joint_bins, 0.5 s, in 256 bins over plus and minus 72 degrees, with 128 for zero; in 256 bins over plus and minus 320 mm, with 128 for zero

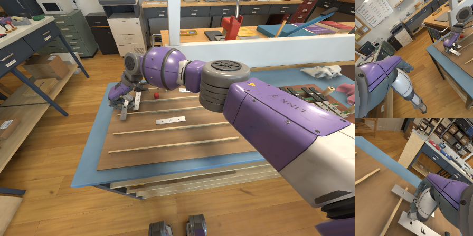R joints 109 -5 -91 46 110 -55 -49, 565 173 14, 1 1 -100, 1 100 1, 10, tips 17 28 107, 18 63 108, 6 43 74, -10 40 66. L joints 126 107 -63 119 96 -85 14, 352 444 262, 0 0 -100, -100 0 0, 96, tips 15 12 123, 21 -106 124, 4 -106 125, -13 -107 122. Torso joints 398. Base. Head -8 52. Camera 171 -11 410, 61 -9 -79, -14 -99 0

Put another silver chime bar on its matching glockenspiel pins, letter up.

131 129 129 131 128 126 131 0 128 130 127 128 126 127 128 128 126 128 128 126 128 128 128 128 128 128 128 255 128 128 128 128 128 128 128 128 128 128 128 128 128 128 128 128 128 128
